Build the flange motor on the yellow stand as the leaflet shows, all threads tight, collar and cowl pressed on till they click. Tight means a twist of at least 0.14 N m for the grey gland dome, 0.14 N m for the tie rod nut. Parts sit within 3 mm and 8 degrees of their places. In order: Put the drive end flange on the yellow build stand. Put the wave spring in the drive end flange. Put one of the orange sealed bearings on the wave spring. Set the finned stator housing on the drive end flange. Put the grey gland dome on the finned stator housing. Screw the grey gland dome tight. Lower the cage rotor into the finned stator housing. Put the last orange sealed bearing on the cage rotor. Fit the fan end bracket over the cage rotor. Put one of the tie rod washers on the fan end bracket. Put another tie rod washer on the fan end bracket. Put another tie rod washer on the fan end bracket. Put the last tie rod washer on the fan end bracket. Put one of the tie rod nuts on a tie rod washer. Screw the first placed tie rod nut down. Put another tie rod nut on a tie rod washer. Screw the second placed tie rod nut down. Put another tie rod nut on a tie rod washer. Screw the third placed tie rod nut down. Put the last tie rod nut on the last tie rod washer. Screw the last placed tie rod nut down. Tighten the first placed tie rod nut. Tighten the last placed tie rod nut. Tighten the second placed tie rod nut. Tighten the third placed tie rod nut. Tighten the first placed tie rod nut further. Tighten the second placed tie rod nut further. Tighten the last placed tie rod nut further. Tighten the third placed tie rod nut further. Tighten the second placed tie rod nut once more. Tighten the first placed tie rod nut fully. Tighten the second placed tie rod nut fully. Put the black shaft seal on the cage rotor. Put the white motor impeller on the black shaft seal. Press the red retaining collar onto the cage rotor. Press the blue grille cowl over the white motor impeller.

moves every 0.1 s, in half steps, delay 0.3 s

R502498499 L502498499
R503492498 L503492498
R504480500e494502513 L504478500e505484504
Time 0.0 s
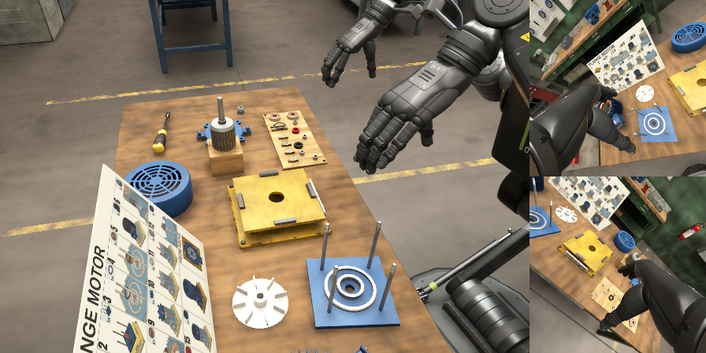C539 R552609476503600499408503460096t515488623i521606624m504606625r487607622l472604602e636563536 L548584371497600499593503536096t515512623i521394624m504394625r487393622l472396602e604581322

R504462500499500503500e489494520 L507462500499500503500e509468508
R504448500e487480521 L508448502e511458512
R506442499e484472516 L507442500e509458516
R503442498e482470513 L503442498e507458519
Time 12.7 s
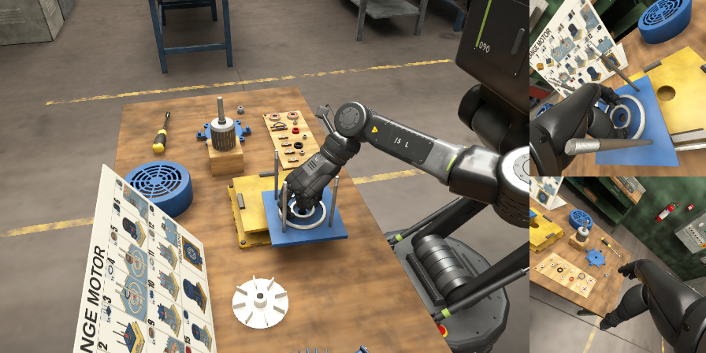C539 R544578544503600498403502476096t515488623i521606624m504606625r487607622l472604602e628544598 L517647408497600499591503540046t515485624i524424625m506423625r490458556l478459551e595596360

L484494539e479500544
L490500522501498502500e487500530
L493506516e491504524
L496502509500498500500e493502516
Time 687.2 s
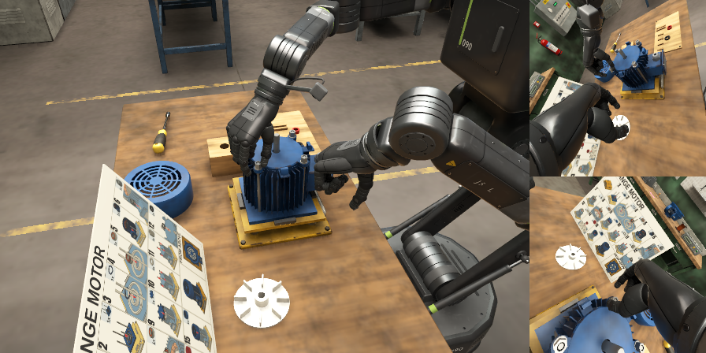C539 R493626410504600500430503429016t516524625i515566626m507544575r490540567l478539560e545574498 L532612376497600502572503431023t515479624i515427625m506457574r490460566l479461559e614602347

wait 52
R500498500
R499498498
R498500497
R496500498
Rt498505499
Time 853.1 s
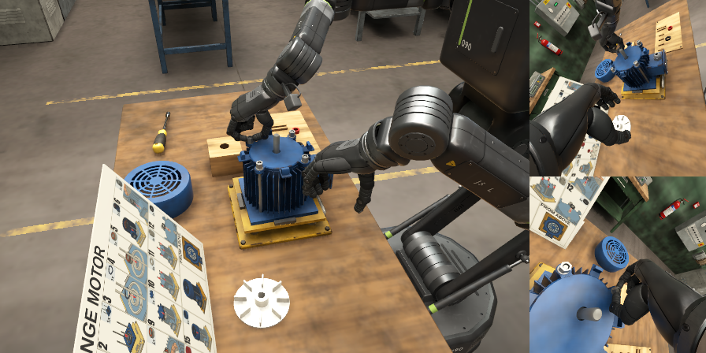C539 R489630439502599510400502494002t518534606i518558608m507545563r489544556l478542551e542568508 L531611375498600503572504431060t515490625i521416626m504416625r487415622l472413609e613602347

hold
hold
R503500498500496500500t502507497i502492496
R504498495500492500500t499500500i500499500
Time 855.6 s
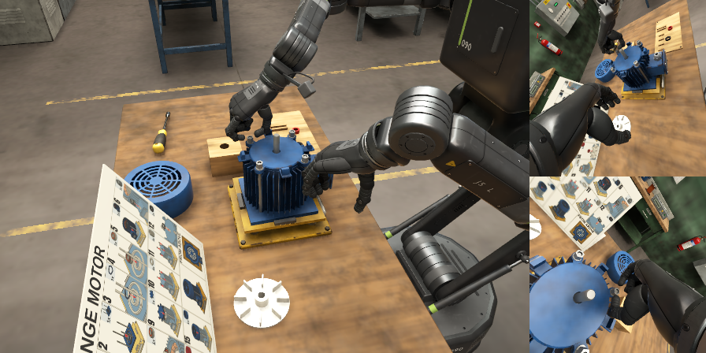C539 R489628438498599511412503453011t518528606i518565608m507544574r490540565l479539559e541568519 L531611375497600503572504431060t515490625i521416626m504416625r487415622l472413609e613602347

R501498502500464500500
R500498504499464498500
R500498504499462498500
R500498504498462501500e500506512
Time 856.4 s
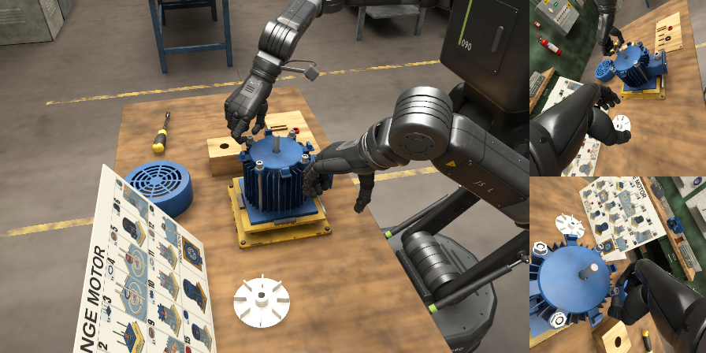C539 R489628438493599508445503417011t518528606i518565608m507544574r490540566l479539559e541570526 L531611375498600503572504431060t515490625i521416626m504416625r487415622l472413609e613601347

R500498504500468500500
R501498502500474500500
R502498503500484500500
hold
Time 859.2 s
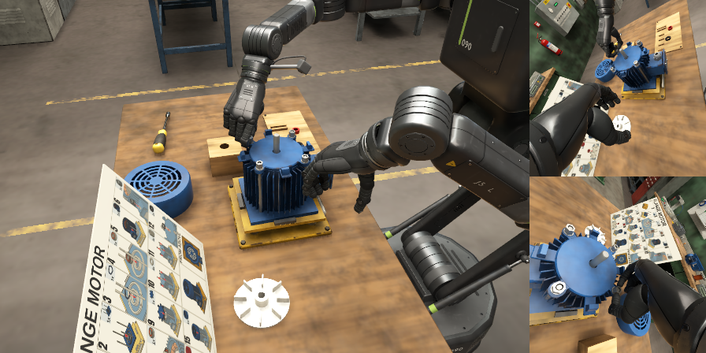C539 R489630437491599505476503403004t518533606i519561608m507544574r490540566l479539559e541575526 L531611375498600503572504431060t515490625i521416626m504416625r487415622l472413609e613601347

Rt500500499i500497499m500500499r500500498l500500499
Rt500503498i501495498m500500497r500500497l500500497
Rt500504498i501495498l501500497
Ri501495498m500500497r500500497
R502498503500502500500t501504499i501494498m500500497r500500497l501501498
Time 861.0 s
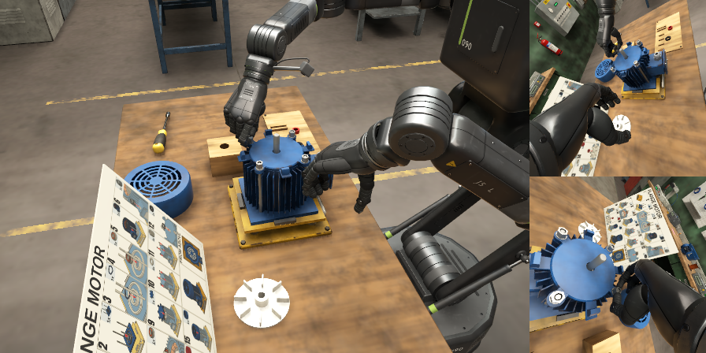C539 R489630437492599506466503406002t517534606i518558608m507545563r490542556l478542551e541573526 L531611375498600503572504431060t515490625i521416626m504416625r487415622l472413609e613601347

hold
hold
hold
hold
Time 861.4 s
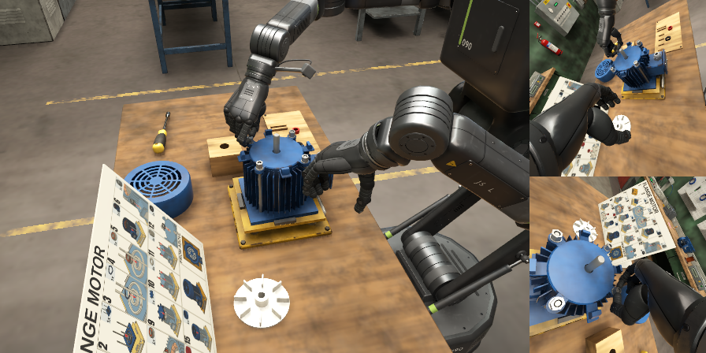C539 R489630437492599507459503409002t516534606i518558608m507545563r490543556l478542551e541572526 L531611375497600503572504431060t515490625i521416626m504416625r487415622l472413609e613601347

R502500503500506500500t503514492i503486491
R503500505500508500500t503515492i503485491
R501500506500510500500
R503500505500510500500
R503500505
hold
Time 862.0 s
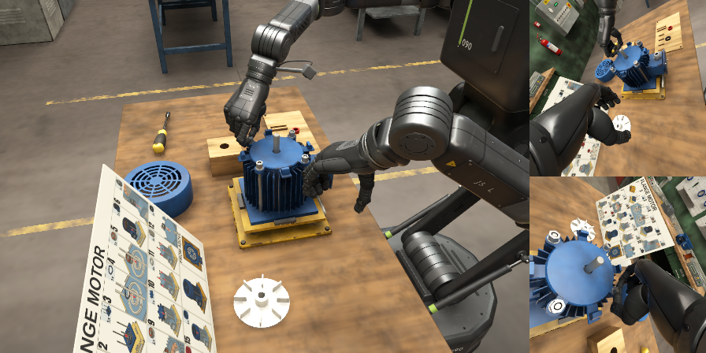C539 R489630437493599507457503410002t517534606i519558608m507545563r490543556l478542551e541572526 L531611375498600503572504431060t515490625i521416626m504416625r487415622l472413609e613601347

hold
R502500503500504500500
R502500503500506500500
R504500502500508500500
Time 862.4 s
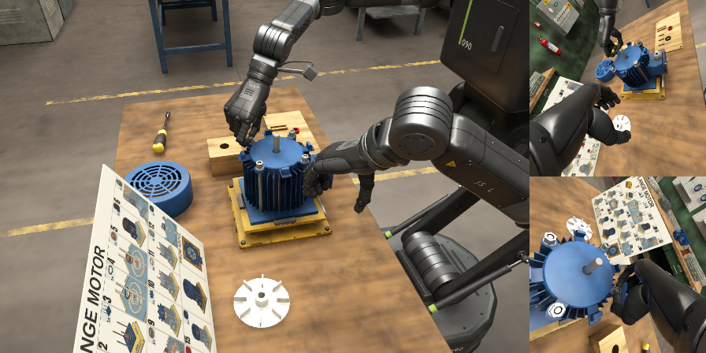C539 R489630437493599507453503412002t516534606i519558608m507545563r490543556l478542551e541571526 L531611375497600503572504431060t515490625i521416626m504416625r487415622l472413609e613601347

R504500502502508499500
hold
Rt505515491
hold
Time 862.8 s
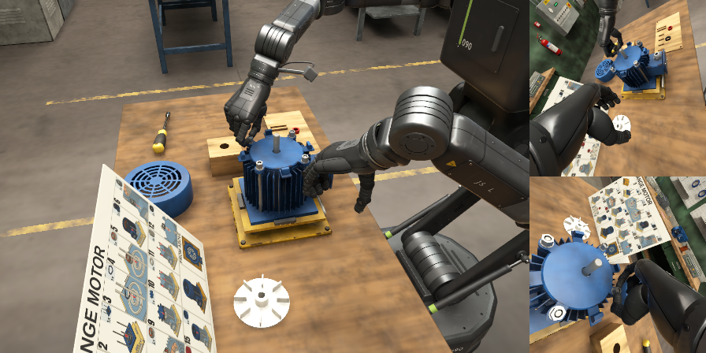C539 R489630437493600507449503414002t516534606i519558608m507545563r490543556l478542551e541571526 L531611375498600503572504431060t515490625i521416626m504416625r487415622l472413609e613601347

hold
hold
hold
hold
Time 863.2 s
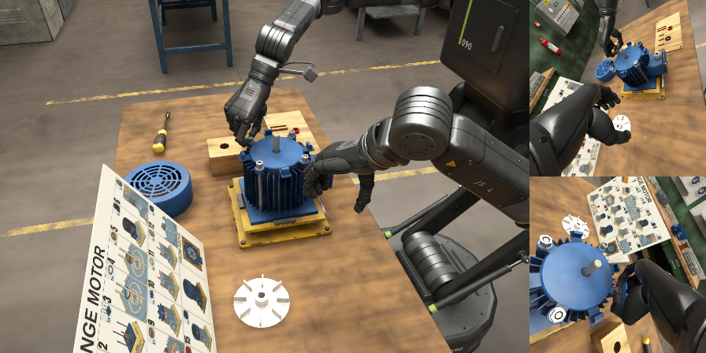C539 R489630438493599508448503414002t516534606i520558608m507545563r490543556l478542551e541571526 L531611375498600503572504431060t515490625i521416626m504416625r487415622l472413609e613601347

hold
R504500502500504500500
R505500504500506500500
R505500504500508500500
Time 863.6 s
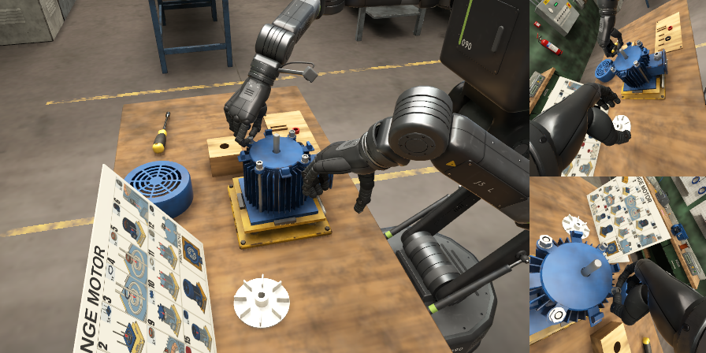C539 R489630438493599508448503414002t516534606i520558608m507545563r490543556l478542551e541571526 L531611375497600503572504431060t515490625i521416626m504416625r487415622l472413609e613601347

R502500503500508500500
hold
hold
hold
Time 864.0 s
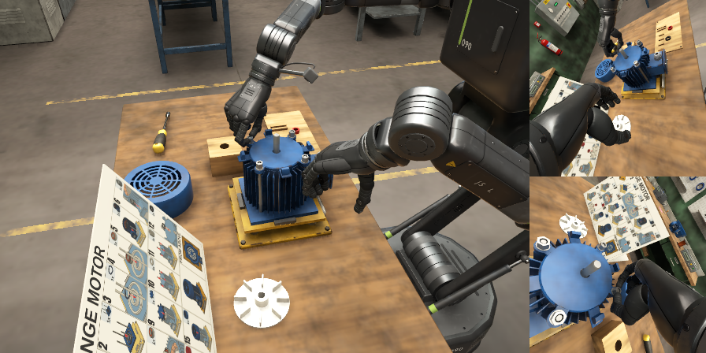C539 R489630438494599508445503417002t516534606i520558608m507545563r490543556l478542551e541570526 L531611375498600503572504431060t515490625i521416626m504416625r487415622l472413609e613601347

hold
R504500502500504500500
R504500502500506500500t506515491
R504500502500508500500
R505500504500508500500
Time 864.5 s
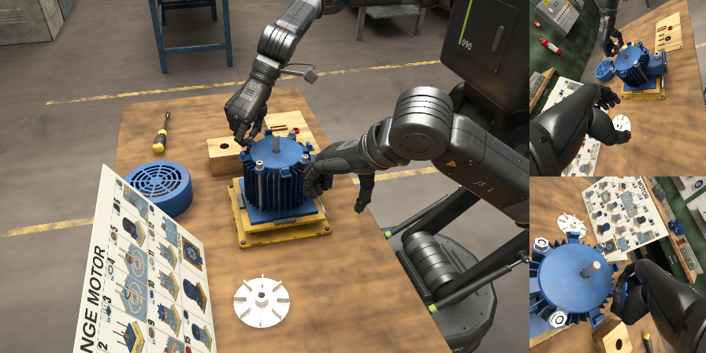C539 R489630438494599508444503417002t516534606i520558608m507545563r490543556l478542551e541570526 L531611375498600503572504431060t515490625i521416626m504416625r487415622l472413609e613601347

hold
hold
R504500502
hold
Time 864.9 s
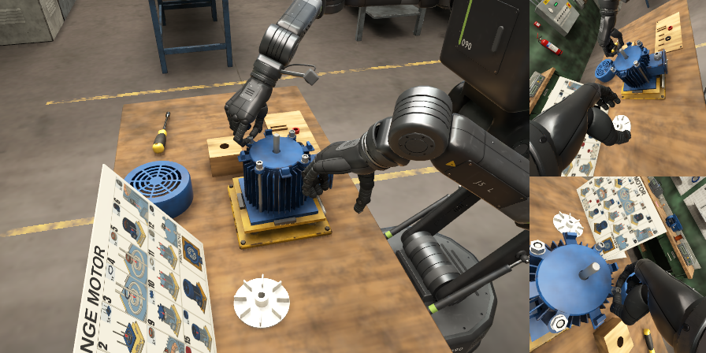C539 R489630438494599508440503420002t517534606i520559608m507545563r490543556l478542551e541570525 L531611375498600503572504431060t515490625i521416626m504416625r487415622l472413609e613601347

hold
R504500502500504500500
R504500502500506500500
R504500502500508500500
R504500502500508500500
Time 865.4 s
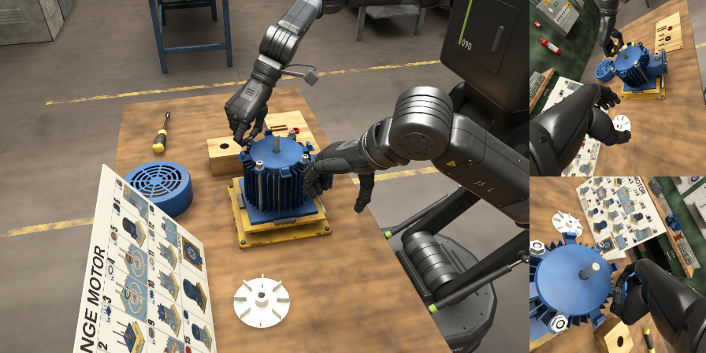C539 R489630438494599508440503420002t517534606i520558608m507545563r490543556l478542551e541570525 L531611375497600503572504431060t515490625i521416626m504416625r487415622l472413609e613601347

hold
hold
R504500502500504500500
R504500502500508500500e498490489
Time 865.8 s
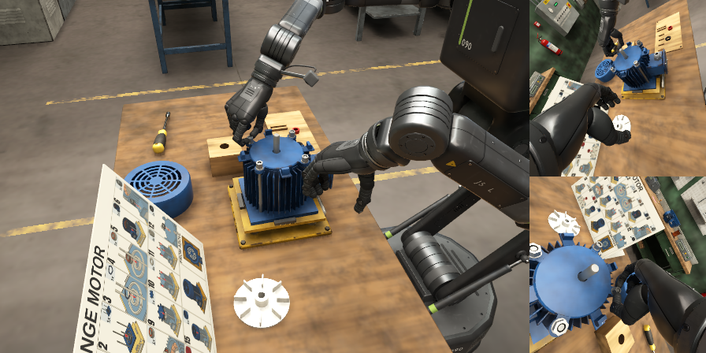C539 R488630438494599508436503423002t517534606i520558608m507545563r490543556l478542551e541570525 L531611375498600503572504431060t515490625i521416626m504416625r487415622l472413609e613601347

R503500501500508500500e499492491
R503500501500508500500
hold
Rt506516492
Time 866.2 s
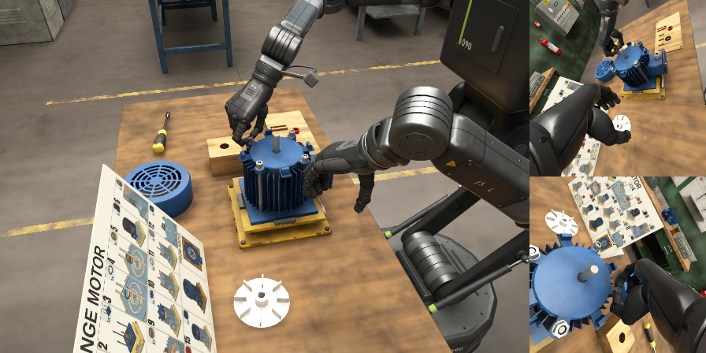C539 R488630438495599509433503425002t517534606i520558608m507545563r490543556l478542551e541568524 L531611375497600503572504431060t515490625i521416626m504416625r487415622l472413609e613601347

hold
R503500501
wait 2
R504500500500504500500
R506500499500506500500
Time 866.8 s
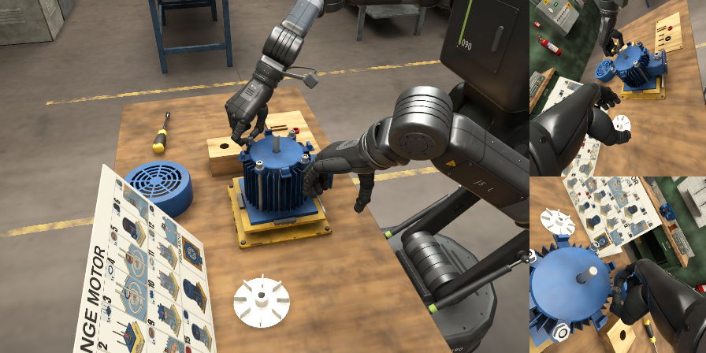C539 R488630438495599509431503427002t518534606i519558608m507545563r490543556l478542551e541569524 L531611375497600503572504431060t515490625i521416626m504416625r487415622l472413609e613601347

R506500499500506500500
R508498498500506500500
hold
R508500498500502500500
hold
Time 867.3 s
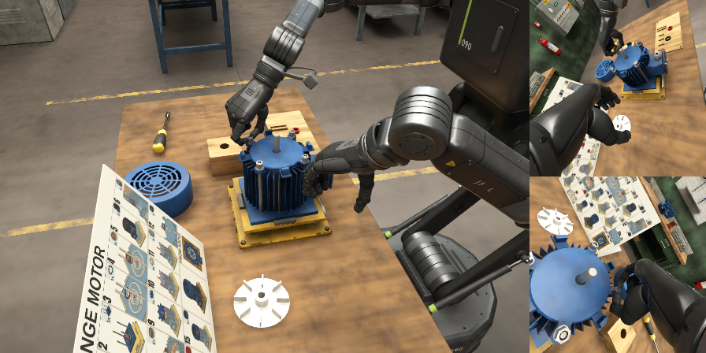C539 R488630438495599509429503430002t518534606i519558608m507545563r490543556l478542551e541568523 L531611375498600503572504431060t515490625i521416626m504416625r487415622l472413609e613601347

hold
R508500498500504500500
R508500498500506500500
R508500498500506500500
R508500498500506500500
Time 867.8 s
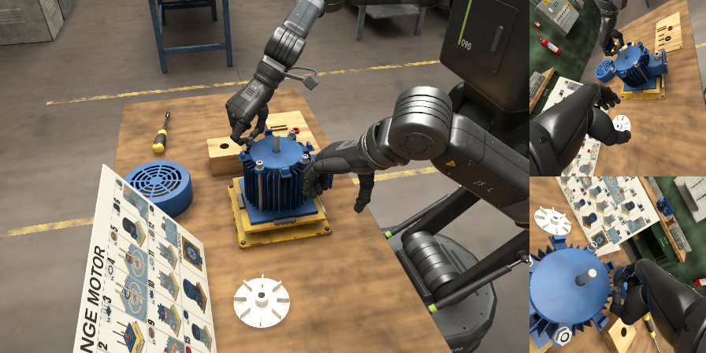C539 R488630438495599509428503431002t517534606i519558608m507545563r490543556l478542551e541568523 L531611375498600503572504431060t515490625i521416626m504416625r487415622l472413609e613601347

Rt507515491
hold
hold
R509500495500504500500
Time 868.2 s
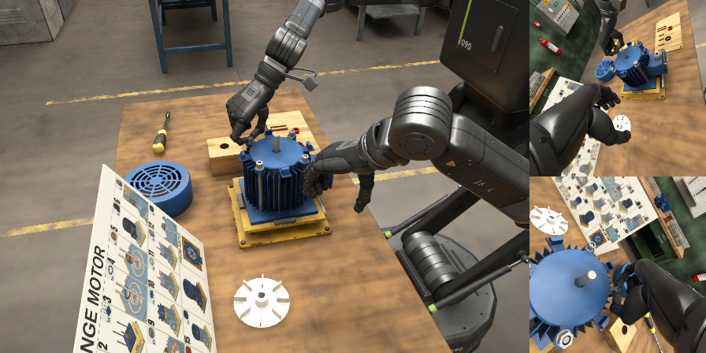C539 R488630438496599510425503434002t517534606i519558608m507545563r490543556l478542551e541568523 L531611375498600503572504431060t515490625i521416626m504416625r487415622l472413609e613601347

R509500495500506500500
R509500495500506500500
R509500495500506500500
hold
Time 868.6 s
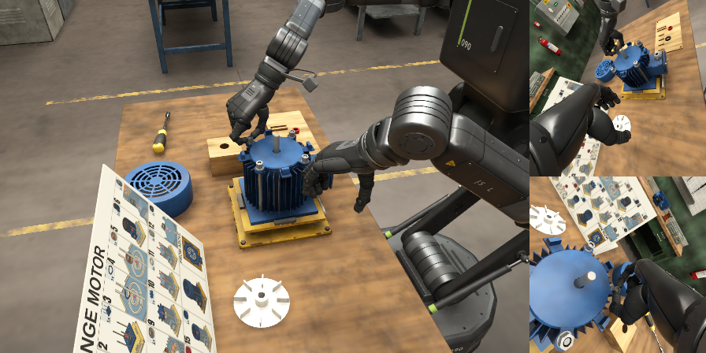C539 R488630439496599510423503436002t518534606i519558608m507545563r490543556l478542551e541568522 L531611375498600503572504431060t515490625i521416626m504416625r487415622l472413609e613601347

hold
R509500495500502500500
R510500494500506500500
R510500494499508498500
